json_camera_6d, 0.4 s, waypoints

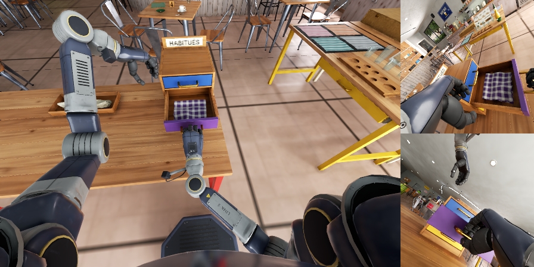R -52 -5 643, -8 -38 92, -5 -92 -38, 4, tips 15 36 125, 21 55 126, 4 54 126, -13 56 122, -28 53 110. L -199 -212 572, 11 50 86, -75 61 -26, 40, tips 15 -20 124, 21 -74 125, 4 -75 125, -12 -75 122, -28 -77 109. Base. Head -6 54. Camera 661, 0 -58 -81
{"right": {"position": [-0.052, -0.005, 0.643], "rotation": [-0.995, 0.081, -0.058, -0.053, -0.922, -0.384], "gripper": 0.004, "thumb": [0.015, 0.036, 0.125], "index": [0.021, 0.055, 0.126], "middle": [0.004, 0.054, 0.126], "ring": [-0.013, 0.056, 0.122], "little": [-0.028, 0.053, 0.110]}, "left": {"position": [-0.199, -0.212, 0.572], "rotation": [0.652, 0.619, -0.438, -0.751, 0.607, -0.260], "gripper": 0.040, "thumb": [0.015, -0.020, 0.124], "index": [0.021, -0.074, 0.125], "middle": [0.004, -0.075, 0.125], "ring": [-0.012, -0.075, 0.122], "little": [-0.028, -0.077, 0.109]}, "base": [0.000, 0.000, 0.000], "head": [-0.098, 0.949]}

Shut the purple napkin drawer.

{"right": {"position": [-0.052, -0.006, 0.644], "rotation": [-0.995, 0.080, -0.058, -0.052, -0.922, -0.384], "gripper": 0.000, "thumb": [0.019, 0.067, 0.111], "index": [0.020, 0.039, 0.119], "middle": [0.005, 0.044, 0.121], "ring": [-0.012, 0.052, 0.120], "little": [-0.027, 0.051, 0.109]}, "left": {"position": [-0.199, -0.212, 0.571], "rotation": [0.652, 0.619, -0.438, -0.751, 0.607, -0.260], "gripper": 0.040, "thumb": [0.015, -0.019, 0.124], "index": [0.021, -0.075, 0.125], "middle": [0.004, -0.074, 0.125], "ring": [-0.012, -0.074, 0.122], "little": [-0.028, -0.077, 0.109]}, "base": [0.000, 0.000, 0.000], "head": [-0.097, 0.949]}
